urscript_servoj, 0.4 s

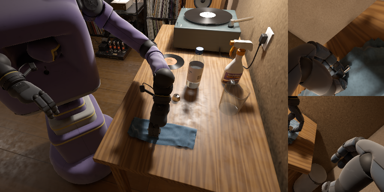R joints 81 28 -86 141 -162 92 -100, 417 -19 171, 30 15 -94, 85 40 34, 41, tips 17 12 106, 26 68 106, 7 68 106. L joints 38 43 -27 95 61 -66 -17, 562 289 23, 0 -1 -100, -77 63 -1, 12, tips 17 -25 106, 26 -52 107, 7 -52 107. Torso joints 257. Camera 883 89 566, -65 33 -69, 48 87 -4
servoj([1.4096, 0.4892, -1.5038, 2.4610, -2.8193, 1.6035, -1.7467]) # right
rq_move(130) # right
set_thumb([0.017, 0.012, 0.106]) # right
set_index([0.026, 0.068, 0.106]) # right
set_middle([0.007, 0.068, 0.106]) # right
servoj([0.6683, 0.7489, -0.4722, 1.6530, 1.0602, -1.1454, -0.3011]) # left
rq_move(218) # left
set_thumb([0.017, -0.025, 0.106]) # left
set_index([0.026, -0.052, 0.107]) # left
set_middle([0.007, -0.052, 0.107]) # left
set_torso([0.257])

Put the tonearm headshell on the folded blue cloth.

rq_move(129) # right
set_index([0.026, 0.069, 0.106]) # right
rq_move(132) # left
set_thumb([0.017, -0.009, 0.105]) # left
set_index([0.026, -0.069, 0.106]) # left
set_middle([0.007, -0.068, 0.106]) # left
